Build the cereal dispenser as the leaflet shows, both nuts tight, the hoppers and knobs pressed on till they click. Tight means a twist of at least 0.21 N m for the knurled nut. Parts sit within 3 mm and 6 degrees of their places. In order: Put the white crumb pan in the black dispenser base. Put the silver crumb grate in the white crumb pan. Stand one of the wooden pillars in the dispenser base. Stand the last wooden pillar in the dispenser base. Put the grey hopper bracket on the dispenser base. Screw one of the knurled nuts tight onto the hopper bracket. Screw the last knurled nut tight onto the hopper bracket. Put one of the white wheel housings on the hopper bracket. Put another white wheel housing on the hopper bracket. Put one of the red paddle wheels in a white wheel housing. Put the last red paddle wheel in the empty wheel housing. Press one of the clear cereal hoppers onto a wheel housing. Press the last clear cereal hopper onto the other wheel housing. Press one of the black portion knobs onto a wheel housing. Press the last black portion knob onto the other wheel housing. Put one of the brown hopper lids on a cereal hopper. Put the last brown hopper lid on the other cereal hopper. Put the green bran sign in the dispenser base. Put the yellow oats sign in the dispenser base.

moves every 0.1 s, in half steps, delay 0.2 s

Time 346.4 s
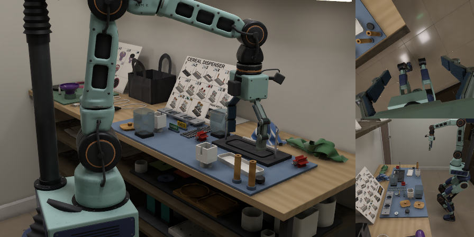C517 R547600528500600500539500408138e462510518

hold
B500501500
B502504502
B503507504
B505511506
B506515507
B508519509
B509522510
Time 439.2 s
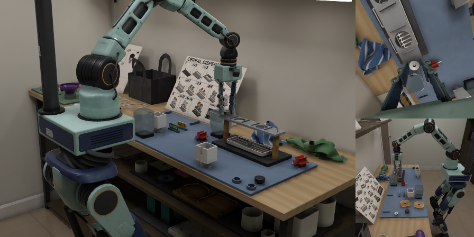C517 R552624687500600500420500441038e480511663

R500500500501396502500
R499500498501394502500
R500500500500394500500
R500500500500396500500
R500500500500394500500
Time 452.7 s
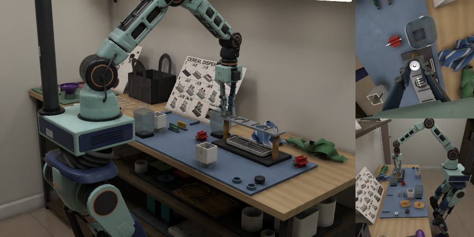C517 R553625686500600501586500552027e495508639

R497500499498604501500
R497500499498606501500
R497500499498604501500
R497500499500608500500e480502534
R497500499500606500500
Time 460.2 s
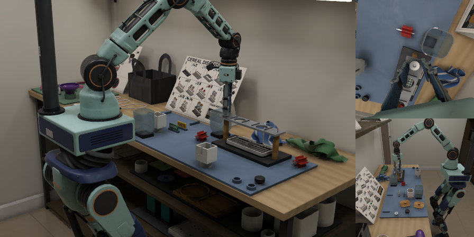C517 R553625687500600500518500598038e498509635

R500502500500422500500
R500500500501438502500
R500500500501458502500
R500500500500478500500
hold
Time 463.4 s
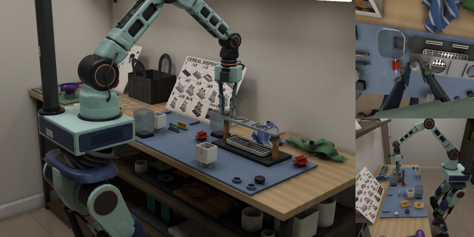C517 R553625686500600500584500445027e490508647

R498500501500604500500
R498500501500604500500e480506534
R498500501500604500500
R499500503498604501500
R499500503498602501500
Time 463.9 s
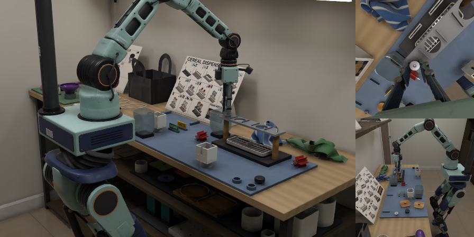C517 R553625686500600500502500400027e485508654

R499500503500592500500
R499500503500576500500
R499500503500558500500
R499500503500542500500
R499500503500520500500
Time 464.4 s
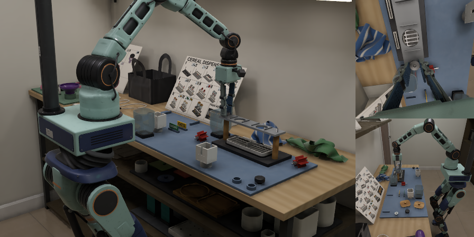C517 R553625686500600500427500432027e481510661

R499500503500506500500
hold
hold
R499500503500504500500
R501500502500512500500
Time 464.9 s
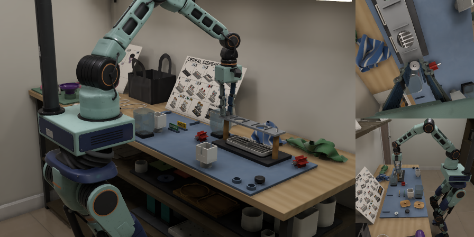C517 R553625686500600499418500443027e480511662

R501500502502522499500
R500500500502528499500
R501500502500536500500
R499500503500540500500
R500500500500538500500
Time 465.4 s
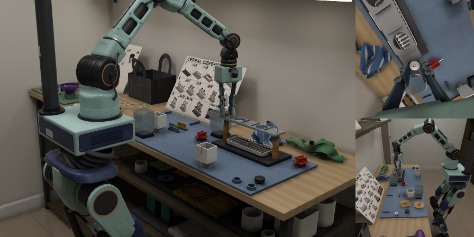C517 R553625686500600500409500459027e480511663

R500502500500532500500
R500502500500524500500
R498502501500518500500
R498502501500510500500
hold
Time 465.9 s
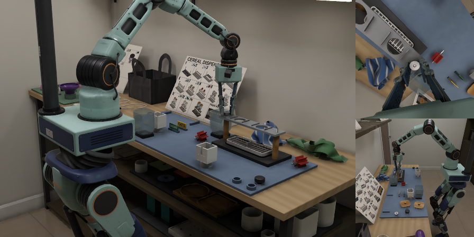C517 R553625687500600500401500488027e479513666

hold
R498502501500508500500
R500502500500520500500
R500500500500532500500
R500500500500542500500
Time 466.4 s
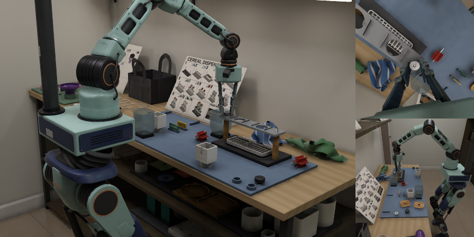C517 R553625687500600500400500495027e478513666

R500502500500552500500
R500502500500558500500
R500500500500562500500
R500500500500562500500
R500500500500564500500
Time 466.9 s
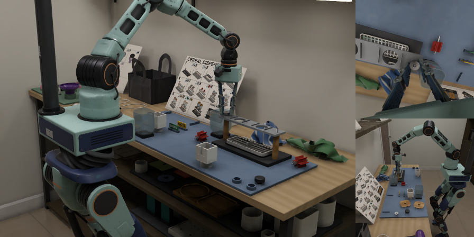C517 R553625687500600500408500540027e477515669

R500500500500562500500
R500500500500556500500
R500500500500548500500
R500500500500536500500
R501500502500524500500
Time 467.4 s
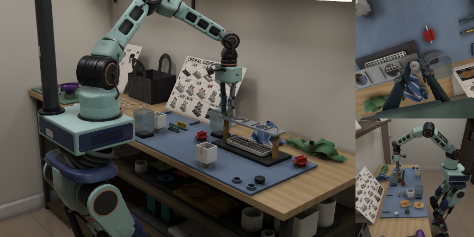C517 R553625686500600500444500583027e474517673

R501500502500514500500
hold
hold
R499500503500498500514
R499500503500498500511
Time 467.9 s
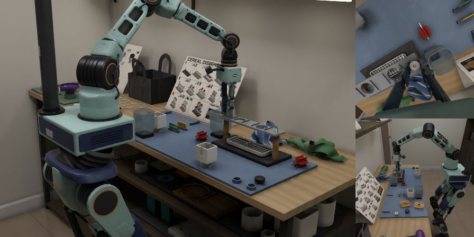C517 R553626686500600500458500591027e474519675

R500500500
hold
hold
hold
R499500498500486500500
R499500498500470500500
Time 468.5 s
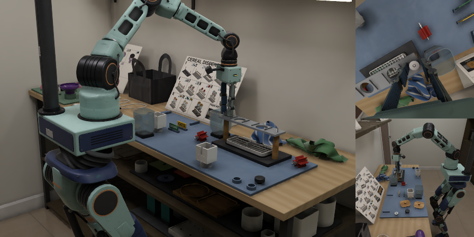C517 R553625687500600500457500590038e474519675

R500500500500452500500
R500500500500436500500
R500500500500418500500
R500500500500408500500e510488483
R500500500500402500500
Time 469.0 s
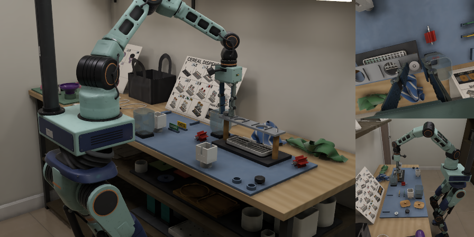C517 R553626687500600500429500570038e475517672

R499500503500400500500
R500498500500400500500
R499498498500400500500
R499498498500402500500
R497500499500402500500
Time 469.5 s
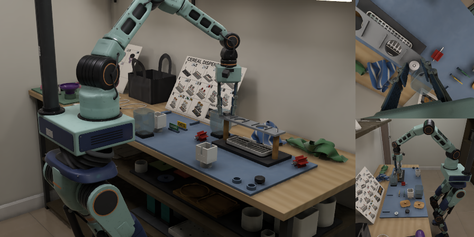C517 R552626687500600500401500487038e478513666

R500500500500400500500
R500502500500400500500
R500500500501402502500
R499500498501402502500
R501500497500400500500
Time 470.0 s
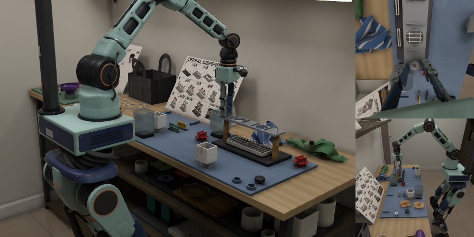C517 R552626687501600500452500413038e482509659

R500500500500402500500
R500500500500412500500
R500500500500426500500
R499500498500444500500
R500500500500460500500
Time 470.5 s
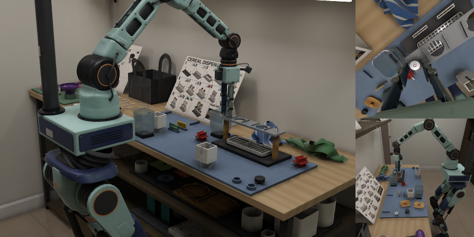C517 R552626686500600500538500407038e487508652

R500500500500480500500
R500500500500494500500
hold
hold
R500500500500500500484
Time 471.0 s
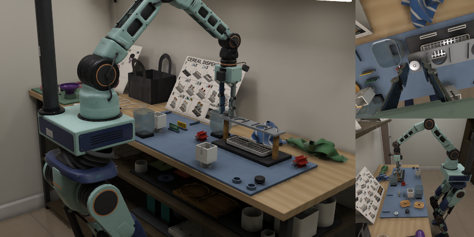C517 R552625686500600500565500424038e488508650

hold
hold
hold
hold
hold
hold
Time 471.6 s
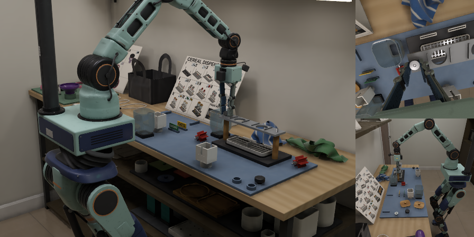C517 R552625686500600500565500424027e488508650

hold
R500500500500516500500
R501500502500534500500
R501500502500552500500
R501500502500568500500
R500502500500584500500
R498502501500596500500
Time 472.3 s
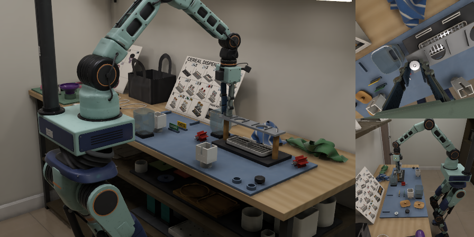C517 R552625686500600500540500408028e487508651

R498500501500590500500
R498500501500580500500
R500500500500560500500
R500500500500542500500
R502500499500522500500
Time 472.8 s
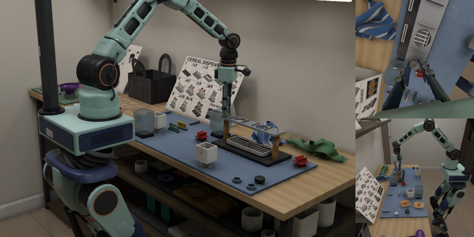C517 R552626687500600500463500407028e484509657

hold
R500500500
hold
R500500500500502500500
R500500500500506500500
R500500500500514500500
R500500500500522500500
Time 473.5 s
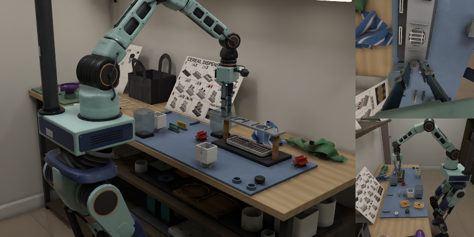C517 R552626687500600500450500413027e483509658

R501500502500530500500
R503500501500538500500
R503500501500542500500
R501500502500540500500
R499500503500534500500e490506517
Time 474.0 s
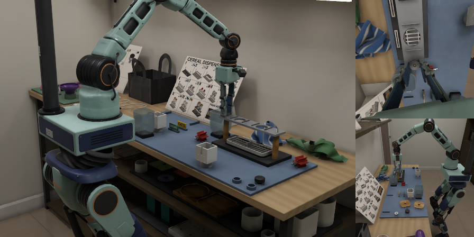C517 R552626687500600500432500427028e482510660

R501500502500524500500
R501500502500518500500
hold
hold
R502500499500502500490
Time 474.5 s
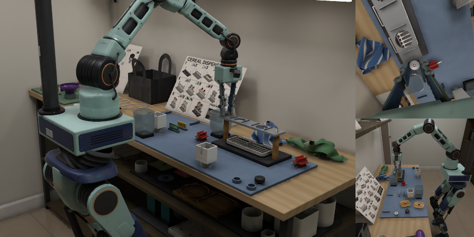C517 R552626687500600500414500449027e480511663

hold
hold
hold
hold
hold
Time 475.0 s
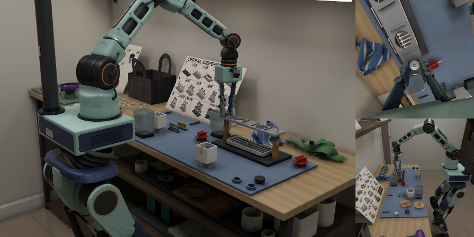C517 R552626687499600500414499450026e480512663

R500500500499506498500
R500500500499512498500
R500500500500518500500
R502502499500526500500
R502500499500532500500
R502500499500538500500
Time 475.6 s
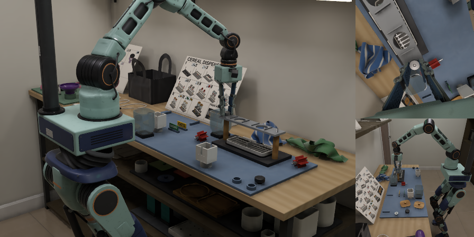C517 R552625687500600500409500458027e480512664

R502500499500540500500
R500500500500538500500
R501500502500534500500
R502500499500528500500
R502500499500522500500
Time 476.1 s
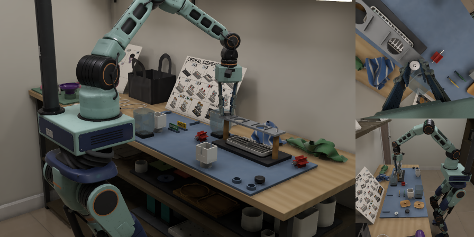C517 R553625687500600500401500490028e479513666

R503500501500516500500
hold
R501500502499502498500
hold
hold
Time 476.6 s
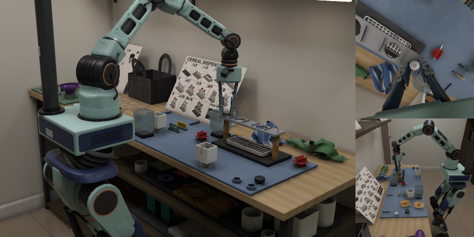C517 R553626687499600500400499505027e478514667

R503500501502504499500
R501500502502510499500
R501500502500512500500
R502500499500514500500
R502500499500516500500
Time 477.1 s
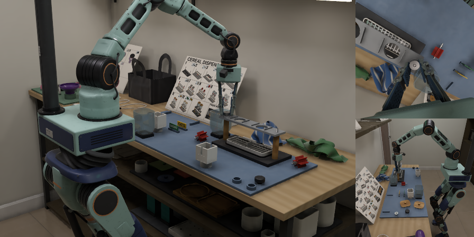C517 R553626687500600500400500510027e478514668

R502500499500516500500
R500500500500516500500
R501500502500514500500
R500500500500510500500
hold
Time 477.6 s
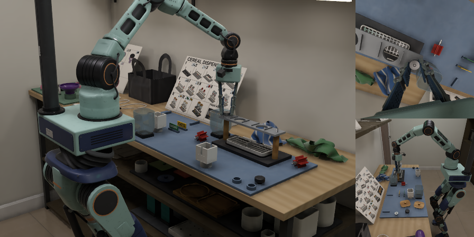C517 R553625687500600500403500522027e477514668

hold
R500500500500502500515
R500500500500500500513
hold
R500500500
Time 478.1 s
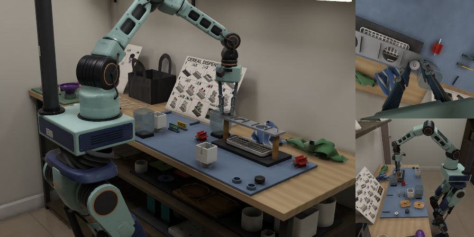C517 R553625687500600500403500525033e477514669

hold
hold
R500482500
R499462503
R494448507500496500500
R488446512500492500505
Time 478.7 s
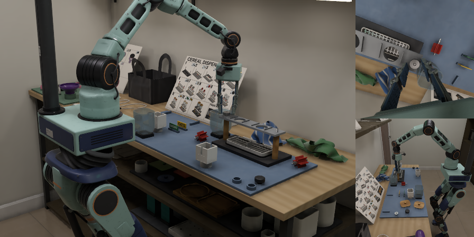C517 R553623687500600500403500525040e477514668

R478462526500480500500
R465484541500470500500
R456502546498466501500
R453504548498462501500
R455506547500462500500
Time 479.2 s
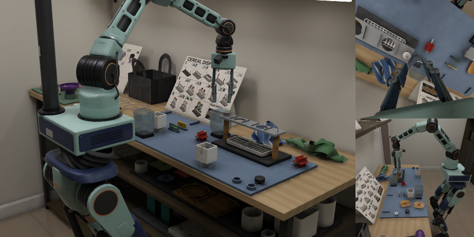C517 R547614694500600500400500508045e471509666

R452508550500462500500
R453508550500462500500
R454506551500462500500
R453504550500462500500
R454504551501462502500
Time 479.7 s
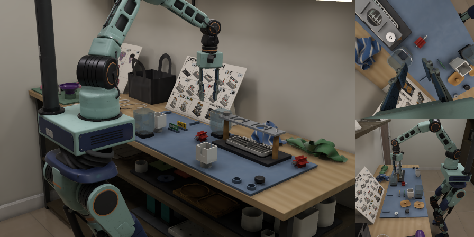C517 R534615707500600499404500472045e465507668

R456506551501464502500
R458508550500464500500
R455506549500464500500
R455504549502462499500
R457506548502462499500
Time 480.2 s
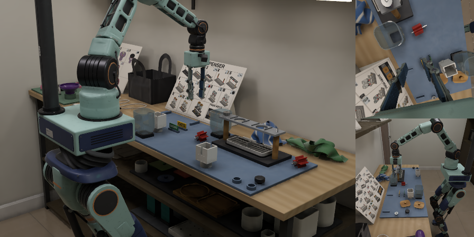C517 R522617720500600499419500441045e461508670

R457508548501462502500
R457510548501462502500
R457512548500464500500
R457512548500462500500
R457514548500462500500
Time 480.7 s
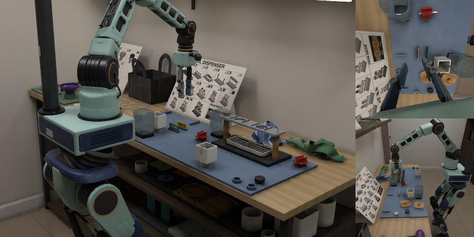C517 R510619733500600500445500416045e458510674

R458516545500462500500
R456516546500464500500
R459518547503464501500
R458518550503462501500
R459516547500462500500
